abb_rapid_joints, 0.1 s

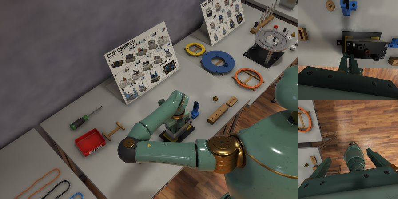R joints 141 84 -111 131 -119 130 -129, 329 -360 233, -1 0 -100, -77 -64 0, 110. L joints 81 74 -77 134 -132 110 43, 355 298 99, 0 0 -100, 33 -94 0, 8. Torso joints 305. Base. Camera -325 598 1184, 63 -17 -76, -26 -97 0
T_ROB_R: MoveAbsJ [140.8,83.9,-110.9,130.9,-119.2,129.7,-128.6], vmax, fine, tool0;
T_ROB_R: g_MoveTo 110.0;
T_ROB_L: MoveAbsJ [81.2,73.6,-77.0,133.9,-131.6,110.4,43.3], vmax, fine, tool0;
T_ROB_L: g_MoveTo 7.9;
Set_torso [305.4];
Set_base [0.0,0.0,0.0];

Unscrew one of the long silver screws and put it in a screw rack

T_ROB_R: MoveAbsJ [140.7,83.9,-110.9,130.8,-119.2,129.7,-128.6], vmax, fine, tool0;
T_ROB_L: MoveAbsJ [78.0,73.2,-73.4,133.7,-132.8,111.9,69.4], vmax, fine, tool0;
T_ROB_L: g_MoveTo 0.0;
Set_base [0.1,0.2,0.0];
